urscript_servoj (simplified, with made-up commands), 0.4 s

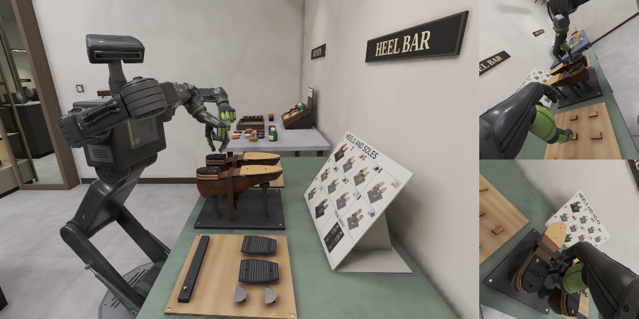R joints 107 12 -89 116 70 -96 87, 394 28 1026, 4 -18 -98, 97 22 0, 12, tips 15 34 124, 24 60 125, 6 61 125, -10 40 66, -21 39 60. L joints 74 111 -69 126 142 -52 -57, 314 317 1032, 19 -29 -94, -51 79 -34, 67, tips 15 -6 124, 24 -88 126, 7 -87 126, -10 -41 66, -22 -39 59. Torso joints 380. Base. Camera 771 -802 1285, -31 89 -32, 95 32 -4
right: servoj([1.8761, 0.2048, -1.5559, 2.0299, 1.2260, -1.6828, 1.5115])
right: rq_move(224)
right: set_thumb([0.015, 0.034, 0.124])
right: set_index([0.024, 0.060, 0.125])
right: set_middle([0.006, 0.061, 0.125])
right: set_ring([-0.010, 0.040, 0.066])
right: set_little([-0.021, 0.039, 0.060])
left: servoj([1.2911, 1.9386, -1.2104, 2.1946, 2.4853, -0.9021, -0.9931])
left: rq_move(78)
left: set_thumb([0.015, -0.006, 0.124])
left: set_index([0.024, -0.088, 0.126])
left: set_middle([0.007, -0.087, 0.126])
left: set_ring([-0.010, -0.041, 0.066])
left: set_little([-0.022, -0.039, 0.059])
set_torso([0.380])
set_base([0.000, 0.000, 0.0000])

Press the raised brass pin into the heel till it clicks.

right: servoj([1.8708, 0.2008, -1.5619, 2.0327, 1.2179, -1.6818, 1.5189])
right: set_ring([-0.010, 0.040, 0.065])
left: servoj([1.2910, 1.9386, -1.2100, 2.1947, 2.4848, -0.9020, -0.9923])
left: set_thumb([0.015, -0.007, 0.124])
left: set_middle([0.007, -0.088, 0.126])
left: set_little([-0.021, -0.040, 0.059])
